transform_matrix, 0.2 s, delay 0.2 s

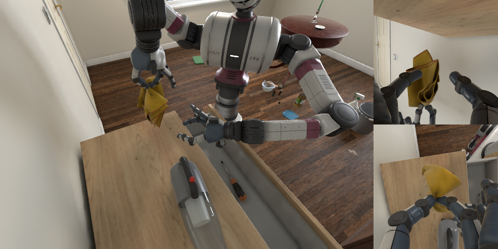R 506 -233 469, -16 -22 -96, -66 75 -5, 0, tips 0 -9 145, 23 78 145, 0 8 147, -23 77 145. L 528 -105 317, 3 -96 -26, 100 3 0, 44, tips 0 32 145, 23 -103 129, 0 -30 146, -23 -101 131. Camera 962 45 826, -65 -21 -73, -31 95 0
right matrix: -0.729 -0.664 -0.165 0.506 -0.631 0.746 -0.215 -0.233 0.266 -0.053 -0.963 0.469; gripper: 0.000; thumb: 0.000 -0.009 0.145; index: 0.023 0.078 0.145; middle: 0.000 0.008 0.147; ring: -0.023 0.077 0.145
left matrix: -0.010 0.999 0.031 0.528 0.263 0.032 -0.964 -0.105 -0.965 -0.002 -0.263 0.317; gripper: 0.044; thumb: 0.000 0.032 0.145; index: 0.023 -0.103 0.129; middle: 0.000 -0.030 0.146; ring: -0.023 -0.101 0.131

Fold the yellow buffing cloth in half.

right matrix: -0.729 -0.665 -0.165 0.506 -0.631 0.745 -0.216 -0.233 0.266 -0.053 -0.963 0.469; thumb: 0.000 0.018 0.128; middle: 0.000 -0.033 0.117
left matrix: -0.006 1.000 0.027 0.528 0.255 0.028 -0.967 -0.109 -0.967 0.001 -0.255 0.318; gripper: 0.043; middle: 0.000 -0.029 0.146; ring: -0.023 -0.103 0.128
